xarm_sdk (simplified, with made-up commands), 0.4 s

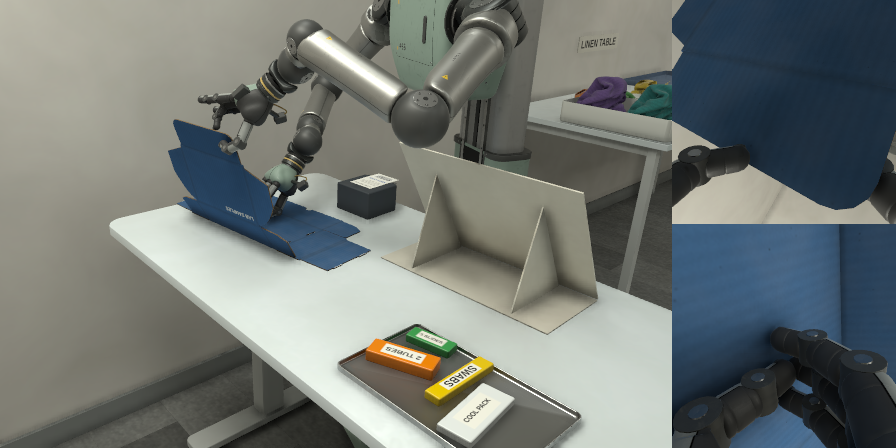R 497 -83 766, 62 25 -74, 69 27 67, 0, tips 0 -1 142, 23 1 146, 0 10 149, -23 1 146. L 621 75 1022, 66 -32 -68, -5 88 -47, 40, tips 0 30 129, 23 -99 132, 0 -28 130, -23 -101 131. Base. Camera 822 1363 1361, -32 -87 -38, -94 34 2
right.set_servo_cartesian([497.2, -82.7, 766.1, 137.7, -0.2, 111.9])
right.set_gripper_position(0)
right.move_thumb(0.0, -1.3, 142.1)
right.move_index(23.0, 0.9, 146.1)
right.move_middle(0.0, 10.0, 149.2)
right.move_ring(-23.0, 1.1, 146.0)
left.set_servo_cartesian([620.8, 74.6, 1021.6, -145.0, 34.4, -154.9])
left.set_gripper_position(272)
left.move_thumb(0.0, 30.0, 128.9)
left.move_index(23.0, -99.4, 132.0)
left.move_middle(0.0, -28.1, 130.5)
left.move_ring(-23.0, -101.1, 130.6)
base.move(0.0, 0.0, 0.0)

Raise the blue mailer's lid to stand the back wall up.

right.set_servo_cartesian([494.9, -84.7, 760.7, 138.2, 0.0, 111.9])
right.set_gripper_position(2)
right.move_thumb(0.0, -2.2, 142.2)
right.move_index(23.0, -2.2, 145.2)
right.move_middle(0.0, -1.9, 144.8)
right.move_ring(-23.0, -1.9, 145.2)
left.set_servo_cartesian([612.4, 72.1, 1023.9, -144.4, 33.8, -154.1])
left.set_gripper_position(270)
left.move_thumb(0.0, 29.2, 128.9)
left.move_index(23.0, -103.4, 128.2)
left.move_middle(0.0, -28.4, 130.6)
left.move_ring(-23.0, -103.3, 128.4)
base.move(0.0, -0.1, 0.0)
